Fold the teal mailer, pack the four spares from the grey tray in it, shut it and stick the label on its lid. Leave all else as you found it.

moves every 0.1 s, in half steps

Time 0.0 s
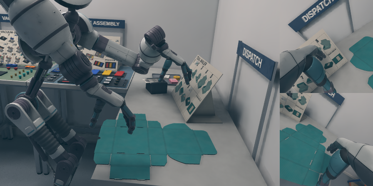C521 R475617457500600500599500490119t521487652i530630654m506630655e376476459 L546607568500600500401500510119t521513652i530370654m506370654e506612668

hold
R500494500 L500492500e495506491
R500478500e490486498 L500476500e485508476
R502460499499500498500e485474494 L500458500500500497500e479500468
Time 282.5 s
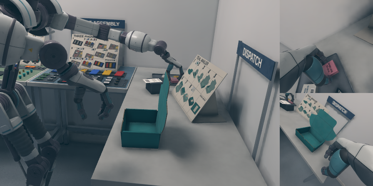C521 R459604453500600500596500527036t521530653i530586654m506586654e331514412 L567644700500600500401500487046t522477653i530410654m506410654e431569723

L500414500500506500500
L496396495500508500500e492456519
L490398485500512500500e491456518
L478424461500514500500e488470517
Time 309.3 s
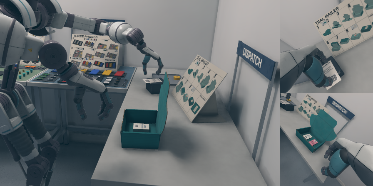C521 R459604453500600500596500527036t521530653i530586654m506586654e331514412 L522619647499600499402499480061t521482653i530402655m506401655e422561733

L545502603502476499500e480490514
L542504602502476499500e483492511
L542498602502476499500e486490511
L539502605500476500500e489492509
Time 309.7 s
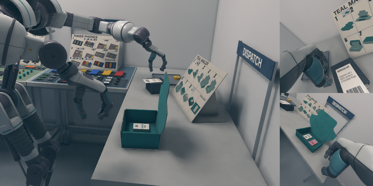C521 R459604453500600500596500527036t521530653i530586654m506586654e331514412 L531620669500600500407500463061t521482653i530402655m506401655e418559735

L539502602500476500500e492494506
L540512596502474499500
L535534585502474499500
L525558552502476499500
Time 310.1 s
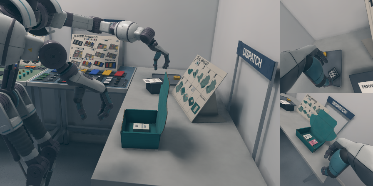C521 R459604453500600500596500527036t521530653i530586654m506586654e331514412 L541623693499600499417499444061t521482653i530402655m506401655e418559736

L512570518502480499500
L503552500503488497500
L500518497
L499500498502500499500
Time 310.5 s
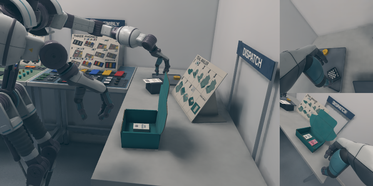C521 R459604453500600500596500527036t521530653i530586654m506586654e331514412 L543633695500600500423500436061t521482653i530402655m506401655e420564733

hold
L500506500t500502500i500498500m500499500
L500524500t500503500m500498500e503500497
L499542498i500498500
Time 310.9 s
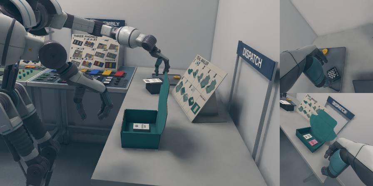C521 R459604453500600500596500527036t521530653i530586654m506586654e331514412 L542634695500600500423500437062t521483653i530401655m506401655e420564733

L499546498
L497544500500498500500
L497532500
L499524498
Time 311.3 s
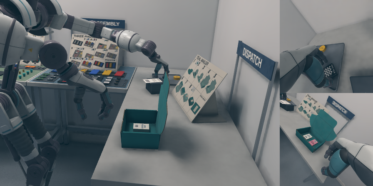C521 R459604453500600500596500527036t521530653i530586654m506586654e331514412 L542644695500600500423500436065t521485653i530400655m505399655e420567732

L500520500
L500520500
L498514501
hold
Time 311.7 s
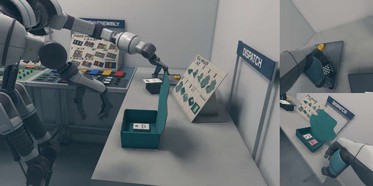C521 R459604453500600500596500527036t521530653i530586654m506586654e331514412 L542648695500600500423500436065t521485653i530400655m505399655e420569731

hold
hold
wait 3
L500498500
hold
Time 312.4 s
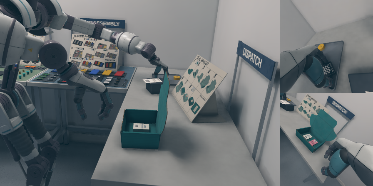C521 R459604453500600500596500527036t521530653i530586654m506586654e331514412 L542647695500600500423500436065t521485653i530400655m505399655e420569731

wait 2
Lt500498500i500502500m500502500
Lt500495500i500505500m500506500
Lt500495500
Lt500495500i500505500m500506500
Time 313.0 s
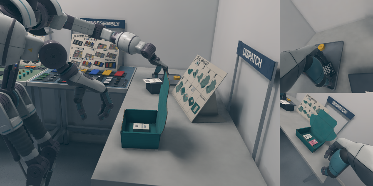C521 R459604453500600500596500527036t521530653i530586654m506586654e331514412 L542647695500600500423500436056t521480653i530404655m506405655e420569731

Lt500496500i500506500m500506500
Lt500496500i500506500m500506500
Lt500501500i500502500m500500499
Lt500492499i500505499m500502499
Lt501483497i500509498m500505498
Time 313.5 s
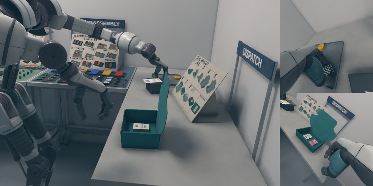C521 R459604453500600500596500527036t521530653i530586654m506586654e331514412 L542647695500600500423500436051t521480654i530409655m505408654e420569731

Lt502477496i500513497m501508498
L500496500i500513497
L500482500t502478496i500515497m500509498
L500460500
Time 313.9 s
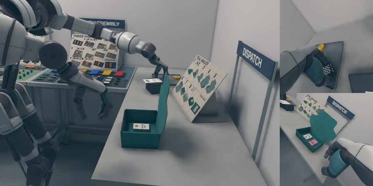C521 R459604453500600500596500527036t521530653i530586654m506586654e331514412 L542647695500600500423500436049t521478653i530409654m506409654e420568732

L499428498500506500500e496468514
L498404494500512500500e491458518
L494394487500514500500e488460517
L486402470498518501500e489466514
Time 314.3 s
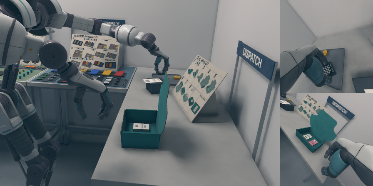C521 R459604453500600500596500527036t521530653i530586654m506586654e331514412 L541627694501600500419501442049t522478653i530410655m505409654e418561735

L474440439500522503500e492482509
L466472414500524500500e500494503
L459496399498524501500e503502497
L459498399498524501500e508504494
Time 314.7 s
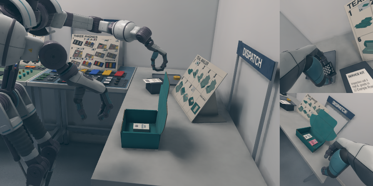C521 R459605453500600500596500527036t521530653i530586654m506586654e331514412 L535619680501600500411501454049t522478653i530410655m505409654e417559736

L459496396500524500500e512506490
L457502396500524503500e517510489
L455500397498524501500e518510488
L456504399498524501500e519512485
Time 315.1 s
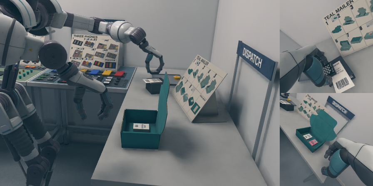C521 R459604453500600500596500527036t521530653i530586654m506586654e331514412 L525619655500600500404501473048t522478653i530410655m505409654e420560734

L456504399498524501500e523514481
L456500399498522501500e528514477
L455504397498522501500e533518473
L458498398500524500500e536516471
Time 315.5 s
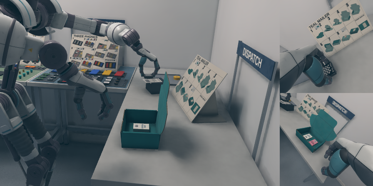C521 R459604453500600500596500527036t521530653i530586654m506586654e331514412 L515619634500600500401500490048t522478653i530410655m505409654e426564729

L461498398500524500500e538516467
L462494399498524501500e539516463
L462496399498524501500e541516459
L458502398498524501500e543520455
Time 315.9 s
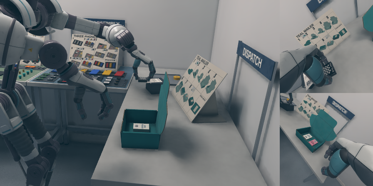C521 R459604453500600500596500527036t521530653i530586654m506586654e331514412 L507619614500600500400500505048t522478653i530410655m505409654e434567721

L459500396500524500500e546520449
L459500396500524500500e548520445
L458498398498524501500e547518444
L456500399498524501500e544518441
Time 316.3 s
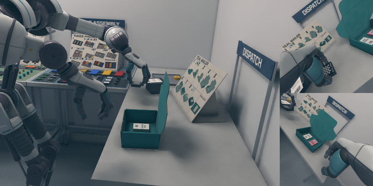C521 R459604453500600500596500527036t521530653i530586654m506586654e331514412 L497619590500600500403500525048t522478653i530410655m505409654e445571709

L460502401500526500500e542516437
L466502401500528500500e541514436
L474502405498532501500e539510440
L482502411498536501500e535504445
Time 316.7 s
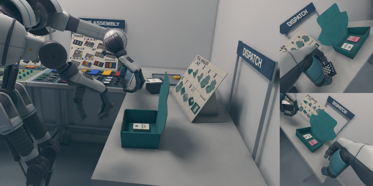C521 R459604453500600500596500527036t521530653i530586654m506586654e331514412 L489619568500600501411500545048t522478653i530410655m505409654e454574695

L492500421498538501500e529498453
L500498430497538500500e524494457
L504498438497538500500e521492465
L506498444498538501500e520490468
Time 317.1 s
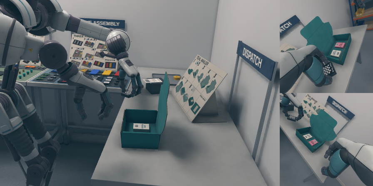C521 R459604453500600500596500527036t521530653i530586654m506586654e331514412 L488620552500600501427500568048t522478653i530410655m505409654e460573686

L507496445498536501500e521488465
L509500444498536501500e521490462
L510498440497538500500e523488458
L514496437497538500500
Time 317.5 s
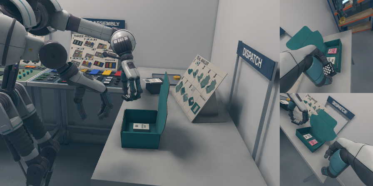C521 R459604453500600500596500527036t521530653i530586654m506586654e331514412 L490619540500600501449499586048t522478653i530410655m505409654e465570677

L515498433497536500500
L520498427498536501500
L527500413500534500500
L534500403500532500500
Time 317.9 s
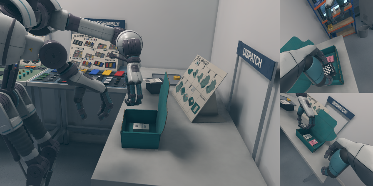C521 R459604453500600500596500527036t521530653i530586654m506586654e331514412 L493619526500600500471499596048t522478653i530410655m505409654e470568661

L538502397499530498500e522492391
L540504398497528500500e516494389
L533516411499526498500
L524528431499524498500
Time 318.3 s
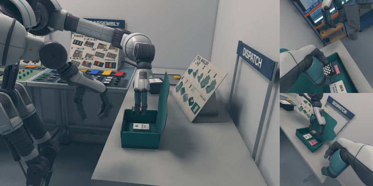C521 R459604453500600500596500527036t521530653i530586654m506586654e331514412 L501620504499600500493500600048t522478653i530410655m505409654e474568637

L514524463499516498500
hold
hold
hold
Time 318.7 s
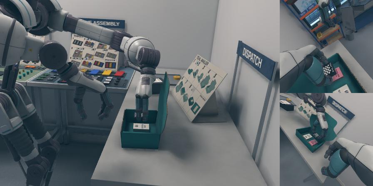C521 R459604453500600500596500527036t521530653i530586654m506586654e331514412 L503624497500600500503500600048t522478653i530410655m505409654e473570631

hold
hold
L499502498
L499502498
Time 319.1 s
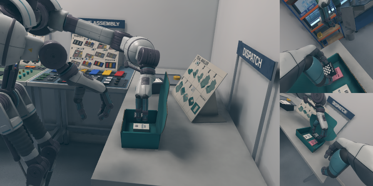C521 R459604453500600500596500527036t521530653i530586654m506586654e331514412 L503624497500600500502500600048t522478653i530410655m505409654e473570631

hold
Li499514497m501507498
hold
hold
L500526500
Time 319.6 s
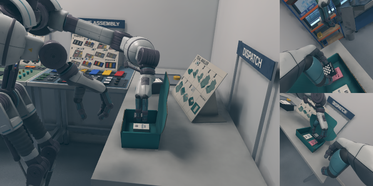C521 R459604453500600500596500527036t521530653i530586654m506586654e331514412 L503624497500600500502500600049t522478653i530410654m506409654e473570631

L503552500
L503568500
L506560501e492524494
L503546500
